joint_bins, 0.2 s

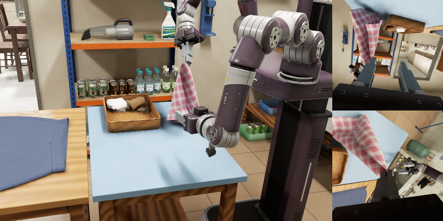R joints 5 12 10 131 -113 -45 82, 369 -69 1095, 13 64 -76, -62 65 44, 2. L joints 31 64 14 87 -114 -88 14, 446 180 981, 14 -98 -15, 99 14 0, 50. Torso joints 776. Base. Camera 756 1064 1398, -24 -89 -40, -97 25 3

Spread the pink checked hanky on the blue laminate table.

105 133 106 107 84 120 199 8 128 128 128 128 128 128 128 135 128 128 128 128
